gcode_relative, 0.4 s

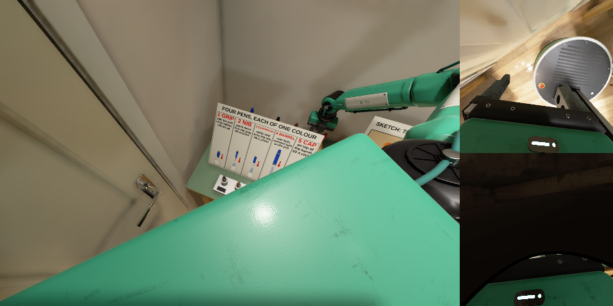R 413 -626 879, 0 0 -100, -74 -67 0, 25. L 130 289 646, 0 0 -100, 0 -100 0, 110. Base. Head -26 60. Camera 112 -31 1620, 45 -22 -87, -43 -90 0

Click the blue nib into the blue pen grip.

T1 G91 G1 X-0.3 Y0.7 Z4.0 A0.0 B0.0 C0.0 S0.0
